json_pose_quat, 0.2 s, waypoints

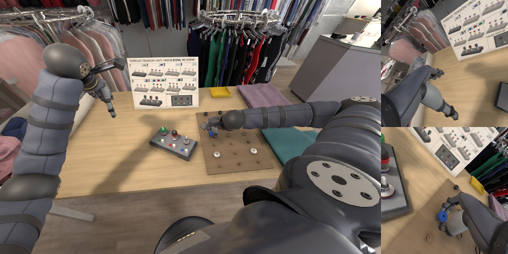R 435 -334 34, 0 0 -100, 97 -25 0, 22, tips 15 28 124, 24 65 125, 7 65 125, -10 41 57, -21 41 52. L 609 47 238, 0 0 -100, -100 0 0, 96, tips 15 12 123, 21 -106 124, 4 -106 125, -13 -107 122, -28 -104 102. Base. Camera 120 -37 544, 59 -32 -74, -47 -88 0
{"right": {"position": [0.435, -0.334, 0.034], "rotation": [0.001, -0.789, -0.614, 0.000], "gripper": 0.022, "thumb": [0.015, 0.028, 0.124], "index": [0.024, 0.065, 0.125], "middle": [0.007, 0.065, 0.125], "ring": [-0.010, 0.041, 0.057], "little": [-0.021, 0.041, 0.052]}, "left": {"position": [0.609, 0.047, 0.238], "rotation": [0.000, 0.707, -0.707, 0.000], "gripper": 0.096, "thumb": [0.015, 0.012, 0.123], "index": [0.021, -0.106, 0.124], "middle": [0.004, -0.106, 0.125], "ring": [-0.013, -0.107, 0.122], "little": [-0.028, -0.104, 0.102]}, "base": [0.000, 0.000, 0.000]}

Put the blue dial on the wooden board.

{"right": {"position": [0.435, -0.334, 0.029], "gripper": 0.007, "thumb": [0.015, 0.035, 0.122], "index": [0.023, 0.061, 0.124], "middle": [0.006, 0.062, 0.124], "little": [-0.021, 0.042, 0.051]}, "left": {"position": [0.609, 0.047, 0.237]}}
